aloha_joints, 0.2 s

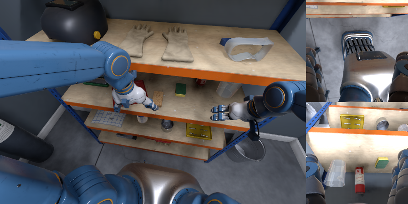R joints 14 -11 10 134 -24 38 -80, 352 -249 226, 34 2 -94, 0 100 2, 115, tips 0 -72 116, 15 70 117, -15 70 117. L joints -27 -7 -6 130 -19 56 122, 317 125 255, 14 -13 -98, 3 -99 13, 115, tips 0 72 116, 15 -71 117, -15 -71 117. Torso joints 114. Camera 54 13 643, 60 10 -79, 17 -99 0
[-0.470, -0.119, -0.102, 2.261, -0.326, 0.971, 2.138, 1.00, 0.000, 0.072, 0.116, 0.015, -0.071, 0.117, -0.015, -0.071, 0.117, 0.236, -0.198, 0.172, 2.339, -0.426, 0.662, -1.393, 1.00, 0.000, -0.072, 0.116, 0.015, 0.070, 0.117, -0.015, 0.070, 0.117, 0.114]

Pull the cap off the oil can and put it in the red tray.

[-0.472, -0.126, -0.097, 2.252, -0.323, 0.988, 2.140, 1.00, 0.000, 0.072, 0.116, 0.015, -0.071, 0.117, -0.015, -0.071, 0.117, 0.230, -0.203, 0.170, 2.331, -0.420, 0.676, -1.398, 1.00, 0.000, -0.072, 0.116, 0.015, 0.070, 0.117, -0.015, 0.070, 0.117, 0.090]
